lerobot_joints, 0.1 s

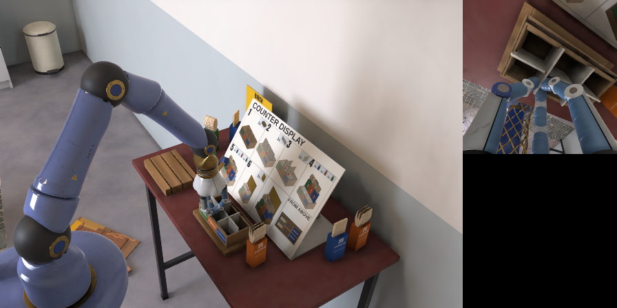R joints -12 35 -16 110 16 32 89, 523 -9 868, 10 -2 -100, -22 -98 0, 0, tips 0 -9 146, 5 5 146, -6 5 146. Torso joints 536. Base. Camera -109 -731 1812, 55 57 -61, 72 -69 1
{"j1.pos": -12.3, "j2.pos": 34.8, "j3.pos": -16.2, "j4.pos": 109.7, "j5.pos": 15.9, "j6.pos": 31.9, "j7.pos": 88.7, "grip.pos": 0, "thumb_x.pos": 0.0, "thumb_y.pos": -8.6, "thumb_z.pos": 146.0, "index_x.pos": 5.1, "index_y.pos": 5.0, "index_z.pos": 146.3, "middle_x.pos": -5.8, "middle_y.pos": 5.1, "middle_z.pos": 146.2, "t1.pos": 536.3, "forward.pos": 0.0, "left.pos": 0.0, "turn_left.pos": 0.0}

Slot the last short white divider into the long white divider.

{"j1.pos": -12.3, "j2.pos": 34.8, "j3.pos": -16.2, "j4.pos": 109.7, "j5.pos": 15.9, "j6.pos": 31.9, "j7.pos": 88.8, "grip.pos": 8, "thumb_x.pos": 0.0, "thumb_y.pos": -17.7, "thumb_z.pos": 144.1, "index_x.pos": 9.8, "index_y.pos": 5.9, "index_z.pos": 147.1, "middle_x.pos": -10.3, "middle_y.pos": 5.9, "middle_z.pos": 147.0, "t1.pos": 536.3, "forward.pos": 0.0, "left.pos": -0.1, "turn_left.pos": 0.0}
